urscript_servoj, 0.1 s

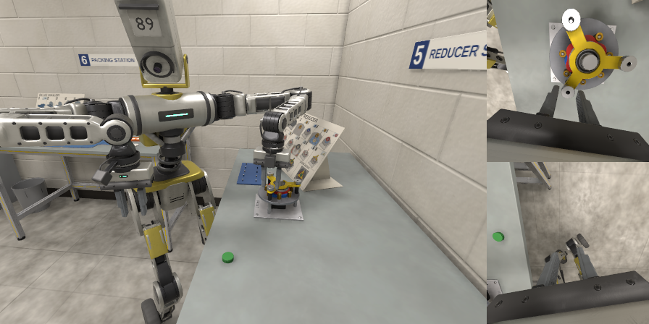R joints 106 61 -102 137 -84 86 101, 300 -200 147, 0 0 -100, -44 -90 0, 34. L joints 100 58 -103 126 -88 84 -165, 352 210 123, 0 0 -100, 79 62 0, 34. Torso joints 383. Base. Camera 866 -265 485, -76 54 -38, 58 82 1
servoj([1.8436, 1.0622, -1.7835, 2.3930, -1.4611, 1.4933, 1.7653]) # right
rq_move(175) # right
servoj([1.7503, 1.0173, -1.7956, 2.1955, -1.5353, 1.4587, -2.8814]) # left
rq_move(177) # left
set_torso([0.383])
set_base([0.000, 0.000, 0.0000])

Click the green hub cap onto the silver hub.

servoj([1.8428, 1.0633, -1.7842, 2.3907, -1.4615, 1.4928, 1.7619]) # right
servoj([1.7641, 0.9191, -1.7601, 2.1447, -1.4899, 1.4790, -2.7755]) # left
rq_move(149) # left
set_base([0.000, 0.000, -0.0002])
